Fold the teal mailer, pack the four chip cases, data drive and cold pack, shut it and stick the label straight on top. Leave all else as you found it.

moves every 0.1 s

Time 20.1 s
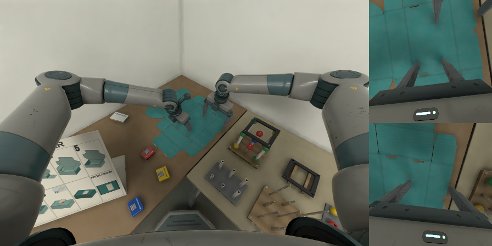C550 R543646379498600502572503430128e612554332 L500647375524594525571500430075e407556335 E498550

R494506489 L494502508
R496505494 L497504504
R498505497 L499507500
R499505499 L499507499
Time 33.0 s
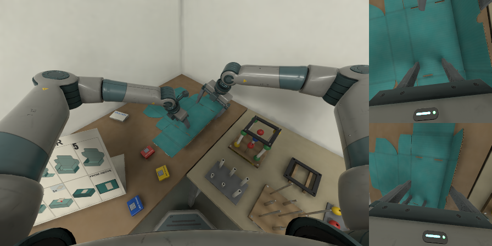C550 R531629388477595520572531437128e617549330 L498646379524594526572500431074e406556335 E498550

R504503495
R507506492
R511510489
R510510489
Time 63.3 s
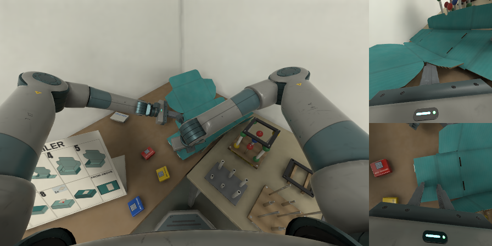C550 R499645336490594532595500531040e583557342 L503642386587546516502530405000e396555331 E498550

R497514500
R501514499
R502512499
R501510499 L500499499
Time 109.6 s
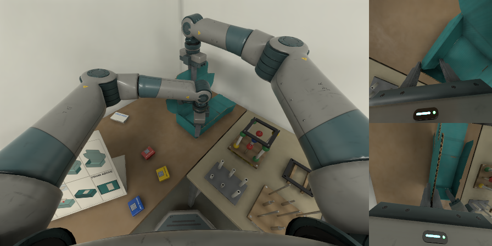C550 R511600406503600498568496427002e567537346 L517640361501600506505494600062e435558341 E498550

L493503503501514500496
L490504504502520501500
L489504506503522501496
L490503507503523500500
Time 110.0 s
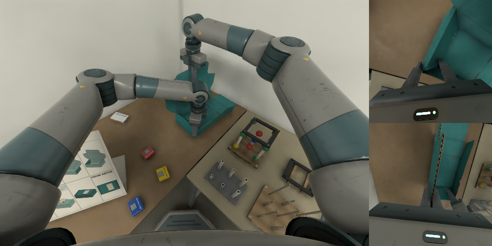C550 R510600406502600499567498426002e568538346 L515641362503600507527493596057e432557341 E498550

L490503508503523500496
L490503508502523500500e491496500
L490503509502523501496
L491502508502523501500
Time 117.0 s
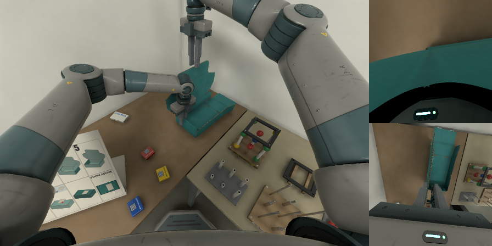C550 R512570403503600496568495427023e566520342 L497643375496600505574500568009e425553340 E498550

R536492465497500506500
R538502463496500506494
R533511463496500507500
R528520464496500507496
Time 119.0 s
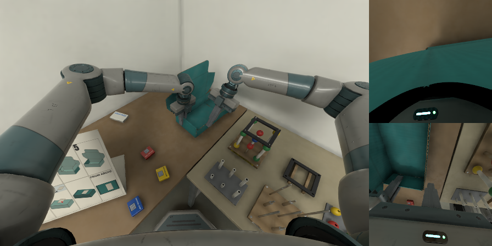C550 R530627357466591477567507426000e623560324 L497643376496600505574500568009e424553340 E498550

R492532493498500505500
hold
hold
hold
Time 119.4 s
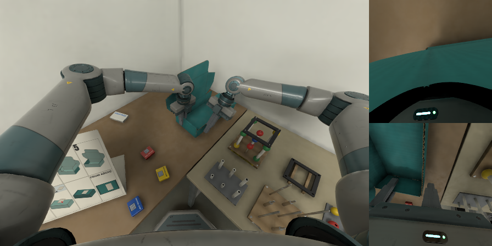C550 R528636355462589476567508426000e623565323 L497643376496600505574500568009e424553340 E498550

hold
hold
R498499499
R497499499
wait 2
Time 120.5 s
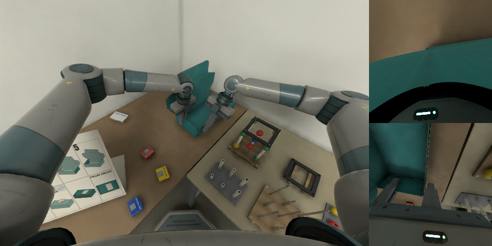C550 R526636357462589476567508426000e621565324 L497643376496600505574500568009e424553340 E498550

R492499507
R492499505
R495499504
R496499502
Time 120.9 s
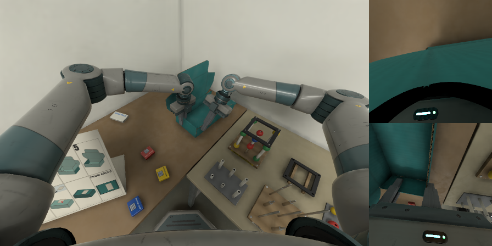C550 R524635359462589475567508426000e618566326 L497643376496600505574500568009e424553340 E498550

hold
hold
hold
R497499500
R497498500
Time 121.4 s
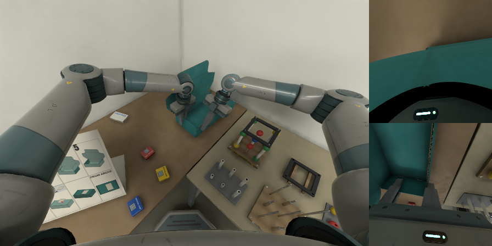C550 R524635359462589475567508426000e618566326 L497643376496600505574500568009e424553340 E498550

R499495498
R501489495501501501500
R500477488503503506500
R496468485505506511500e528493480
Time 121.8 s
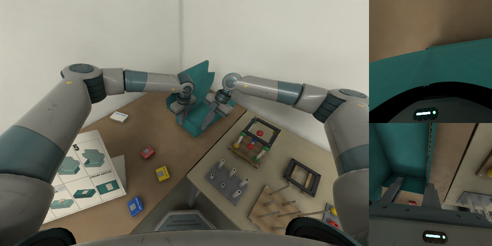C550 R524633358461589477566510425000e620565325 L497643375496600505574500568009e424553340 E498550

R485468491505508515500
R474476503505508516500
R465489514504507515500
R464499519504506512500
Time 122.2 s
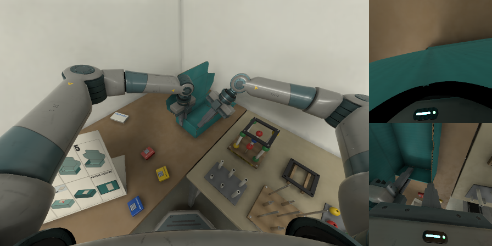C550 R517625358444582486556525421000e626566320 L497644376495600505574500568009e424554340 E498550

R472506517503504508500
R484511511
R493511505501501502500
R498511501
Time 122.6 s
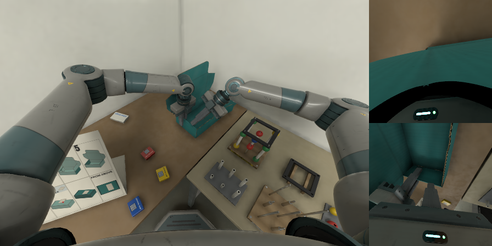C550 R510627362438578490551530420000e623571321 L497644375495600505574500568009e424554340 E498550

R500509499
R500507498
R500507498
hold
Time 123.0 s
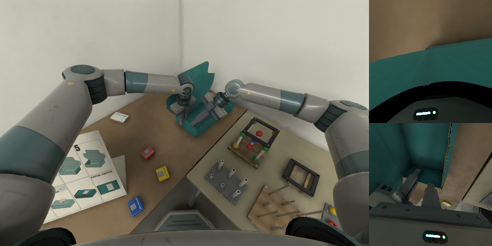C550 R510630363437577491550532420000e623572321 L497644376495600505574500568009e424554340 E498550

hold
R500509499
R500512499
hold
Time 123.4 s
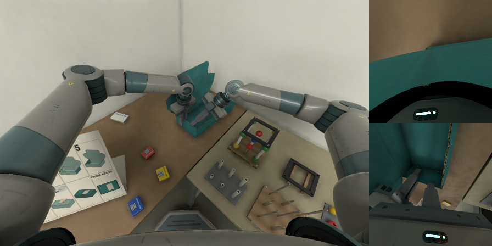C550 R510630363436577491550532420000e623573321 L497644376495600505574500568009e424554340 E498550

hold
hold
L499500500500500500513
hold
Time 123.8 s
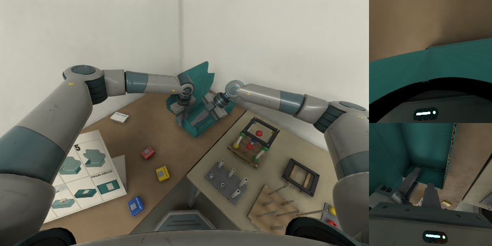C550 R510630363436576490550532420000e623573321 L497644376495600504574500568022e425554341 E498550

L499499500
hold
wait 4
L498499500
hold
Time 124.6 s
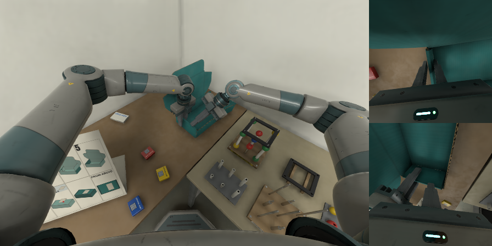C550 R510630363436576490550532420000e623573321 L497644376495600505574500568022e424554340 E498550

hold
R500503499
R501496499
R506489499
R511484498e508487498
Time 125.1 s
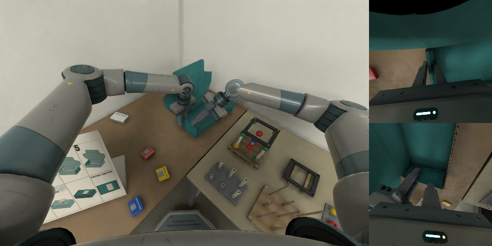C550 R511629362437577490551531419000e623572321 L497644376496600504574500568022e424554340 E498550

R511485498 L499499498
hold
hold
R499499499
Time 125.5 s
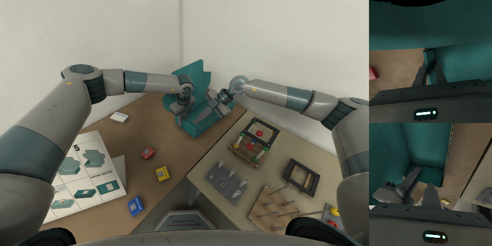C550 R514625362438578491551531420000e625569320 L497644376495600505574500568022e424554340 E498550

hold
L499500499500500501505
L497501499498500502500
L495503498495500503497
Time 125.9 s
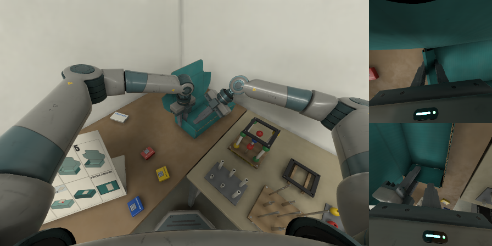C550 R514625362438578491551531420000e625569320 L497644376495600505574501568027e425554340 E498550

L492506498493500504500
L492506499492500504497
L494505499
L497503499497500502500
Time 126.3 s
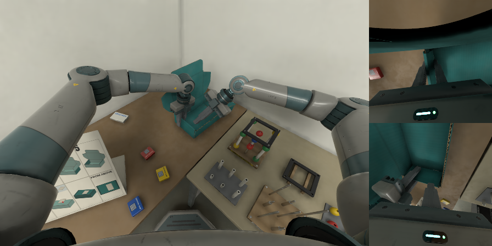C550 R514625362438578491551531420000e625569320 L494645376491599496573509567022e428555340 E498550

hold
R499499499 L498501499499500501497
L499501499500500500496
L499500499500500500500
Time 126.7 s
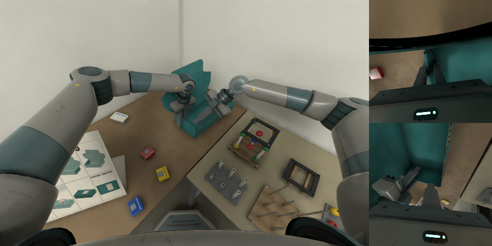C550 R514625362438578491551531420000e625569320 L494646376490599495574511567019e428556340 E498550

L499500499500500500497
hold
L499500499500500500497
hold
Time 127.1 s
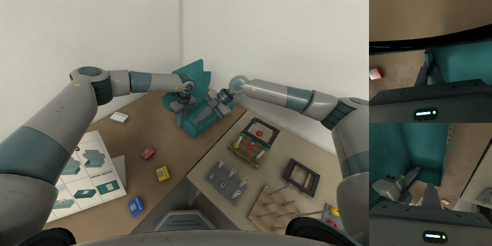C550 R514625362438578491551531420000e625569320 L494646376490599495574510567015e428556340 E498550

hold
hold
L499500498500500501497
L499500498500500501496
L499500499499500501508
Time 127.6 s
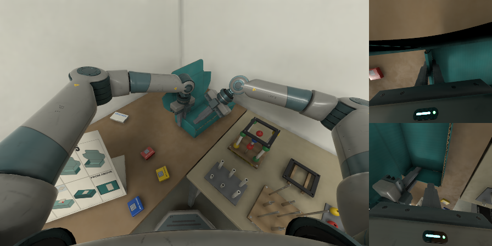C550 R514625362438578491551531420000e625569320 L495646376491600496574509567014e428556340 E498550

hold
hold
hold
hold
L498499498499500501504
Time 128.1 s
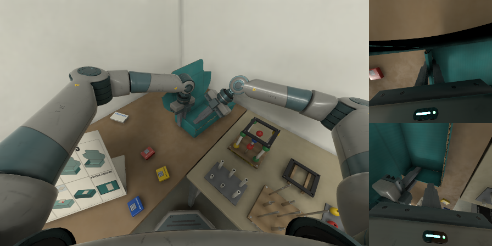C550 R514625362438578491551531420000e625569320 L494646376491599496574510567014e428556340 E498550

hold
hold
L498501498498500502504
hold
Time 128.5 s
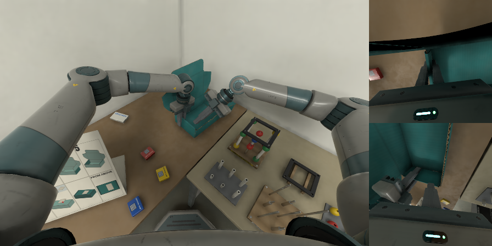C550 R514625362438578491551531420000e625569320 L495646376492600497574508567012e427555340 E498550

hold
R492502499
R486504499
R485508499
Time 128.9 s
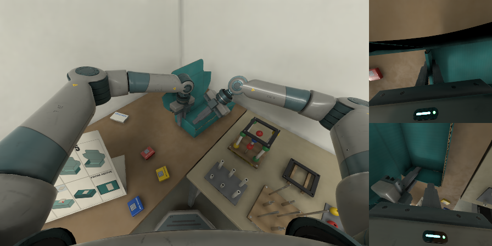C550 R512626362438578491551531420000e624569321 L494646376492600497574508567012e427555340 E498550

R490510499
R496511499
R499511499
R500511498
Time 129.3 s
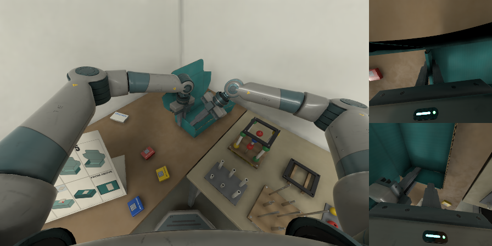C550 R510629362438578491551531420000e622571322 L495646376492600497574507567012e427556340 E498550

R500511498
R500511499
hold
R501510499
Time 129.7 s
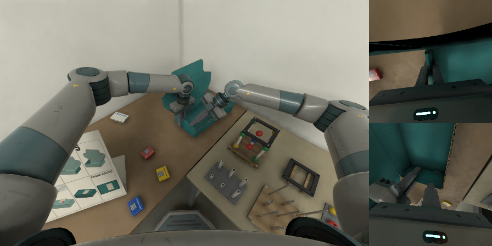C550 R509630363436577490550532420000e623572322 L495646377492600497574508567012e427556341 E498550

hold
hold
L499499497498500503508
hold
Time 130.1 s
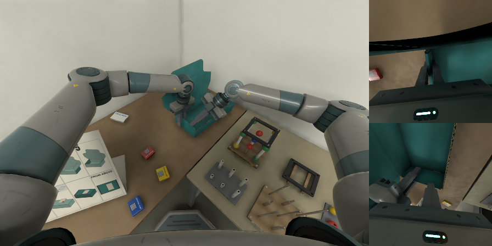C550 R509630363436576490550532419000e623572322 L494646376491600497574508567013e427556340 E498550

L499499498
L499499498499500502508
hold
L499499498499500501500
hold
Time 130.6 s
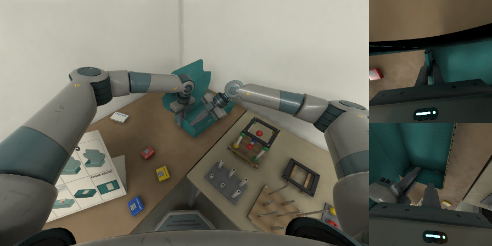C550 R509630363436576490550532419000e623572321 L494646376491600496574509567014e428556341 E498550

hold
R500508499501501503500 L500499498498500501492
R501506499501502508500 L500499499497500500500
R501506499501502508500
R500506498 L499499498495500502495
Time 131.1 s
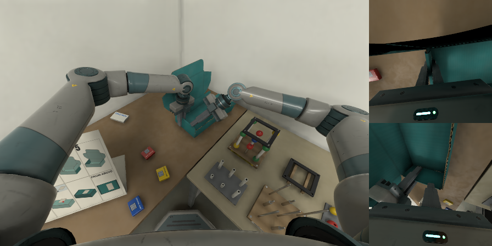C550 R510630363430571492546536419000e625575318 L495646377494600499574506567011e426556340 E498550

hold
hold
hold
hold
R500507498 L498500497492500506500
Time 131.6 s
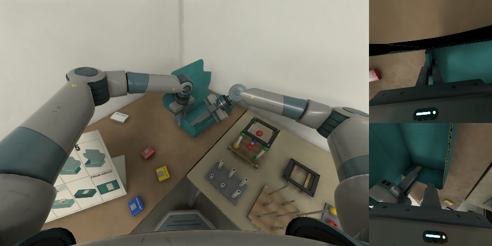C550 R510630363429570492545537419000e626576318 L495646377494600498574506567011e426556340 E498550

R500508498 L497500496490500509500
R500509498 L497500496487500511500
R500511498 L497500496487499512500
L497500496489499511494
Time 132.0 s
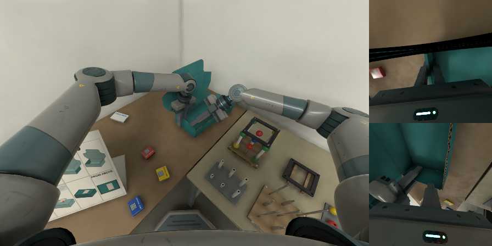C550 R510630363429570492545537419000e626576318 L494646376487599492573515566017e431556341 E498550

L497500497491500508500
L498500497493500507492
hold
hold
hold
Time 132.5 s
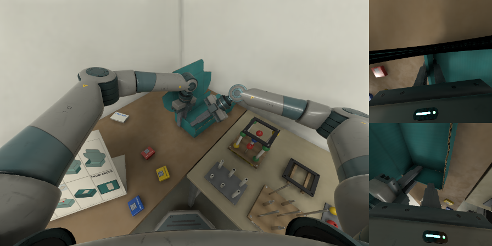C550 R510630363429570492545537419000e626576318 L494646376485598490573517566018e434556341 E498550

hold
L499500498495500504514
L499500498496500502510
hold
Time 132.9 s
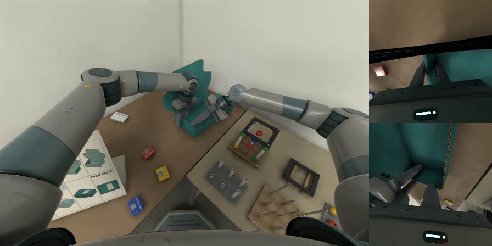C550 R510630363429570492545537419000e626576318 L494646376484598488573520566032e435557341 E498550

hold
hold
hold
hold
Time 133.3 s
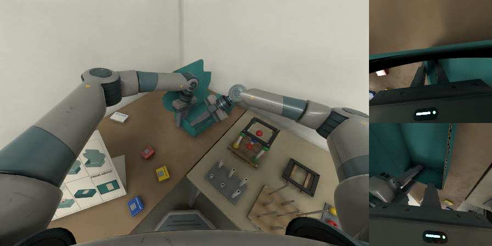C550 R510630363429570492545537419000e626576318 L494646376484598487573521565028e435557341 E498550

hold
hold
hold
L498500500501500500500
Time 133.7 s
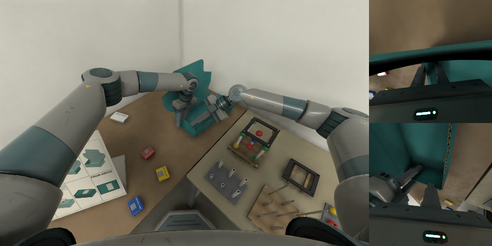C550 R510630363429570492545537419000e625576318 L494646376483598486573521565028e435557341 E498550

hold
hold
hold
R499502498
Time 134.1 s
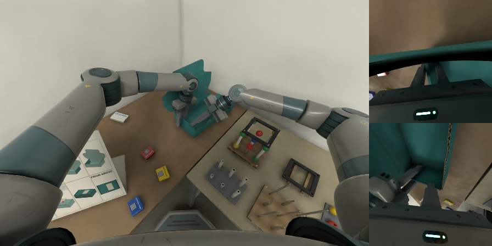C550 R510630363429570492545537419000e625576318 L494646376483598487573521566028e435557341 E498550

R499496498
R501491498
R502487498
R502488498
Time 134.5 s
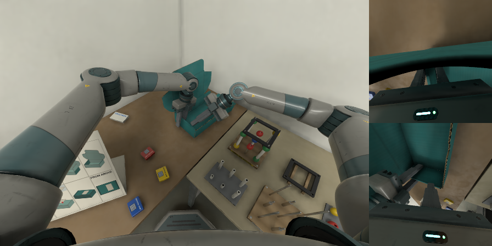C550 R510627362430571492546536419000e626575317 L494646375483598487573521566028e435557340 E498550

hold
hold
hold
hold
R499499499
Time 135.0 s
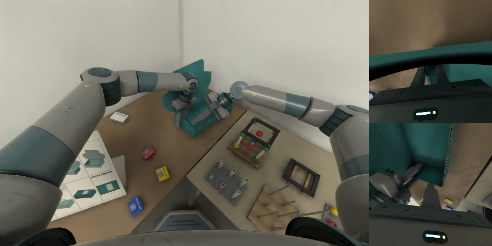C550 R510627362430571492546536419000e626574317 L494646375483598487573521566028e435557340 E498550

L499499498500500500521
hold
hold
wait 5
L500499498
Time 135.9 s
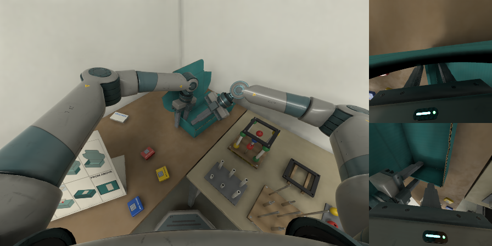C550 R510627362430571492546536419000e626574317 L494646375483598487573521566049e435557340 E498550

hold
hold
hold
hold
R509493508501497499500 L504495496504500495493
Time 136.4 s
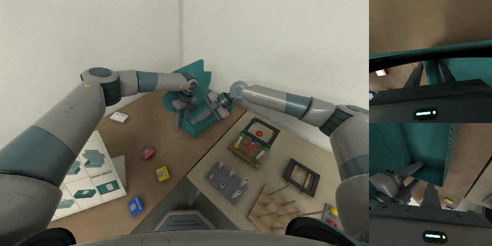C550 R511627362430571492546536419000e626574317 L494646375483598487573521566049e435557340 E498550

R519487516503495498500 L508492493507500491500
R526482524504493498500 L512488490510500487500
R527482525504492498500 L514488489510500487504
R526484528504492498500 L511490492507500490504
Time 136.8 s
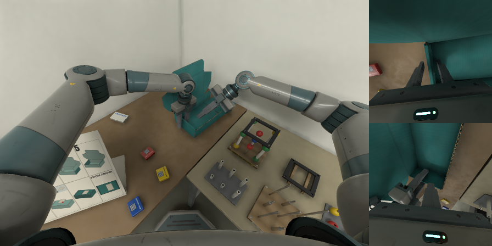C550 R519621370433573489553538424000e627571318 L498643372497600498574504567042e426554340 E498550

R526487530504492498500 L506494495503500494504
R525491532504492498500e488491513 L501498499501500498504
R525494533504492498500 L500499499500500499504
R525499534504492498500 L499499499500500500504
